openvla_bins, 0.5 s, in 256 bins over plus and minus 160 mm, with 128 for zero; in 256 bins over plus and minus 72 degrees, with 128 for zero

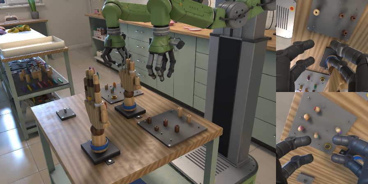R -100 -124 1153, 5 91 41, 89 14 -42, 33, tips 18 -24 131, 18 24 130, -18 24 130, -18 -24 130. L 88 -64 909, 5 91 42, -65 35 -68, 27, tips 19 22 147, 18 -22 146, -18 -22 146, -18 22 146. Base. Camera 1269, -5 -91 -40

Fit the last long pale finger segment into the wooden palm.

128 128 128 128 128 128 66 128 128 128 128 128 128 128 128 128 128 128 128 170 197 142 127 119 124 56 128 128 128 128 128 128 128 128 128 128 128 128 128 128 128
